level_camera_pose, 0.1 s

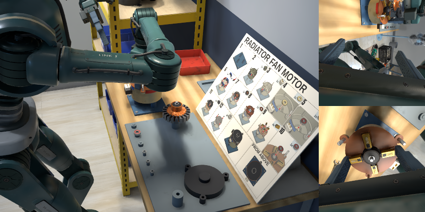R -40 608 1028, 0 100 0, -48 0 -88, 96. L -202 532 1204, 41 59 -70, -5 -75 -66, 110. Base. Camera 711, 0 57 82, 100 -1 0
R490652507500600500452500412096 L449633551541559430495425434110 B500500500

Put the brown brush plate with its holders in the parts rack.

R490653507500600500452500412096 L450633551
